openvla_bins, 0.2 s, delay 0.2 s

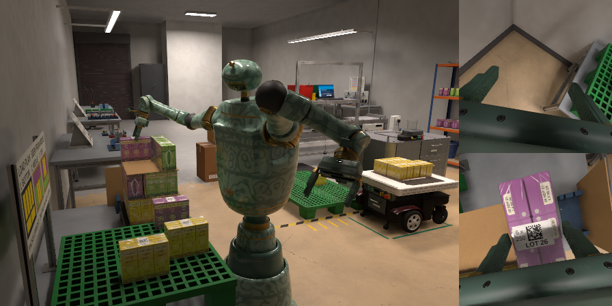R -541 -90 1959, -33 94 8, -37 -21 90, 81. L 269 120 943, -51 76 -40, -74 -15 66, 110. Base. Camera 838, 0 -98 -22

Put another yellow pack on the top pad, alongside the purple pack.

133 124 94 128 128 128 187 128 128 128 128 128 128 255 128 128 128
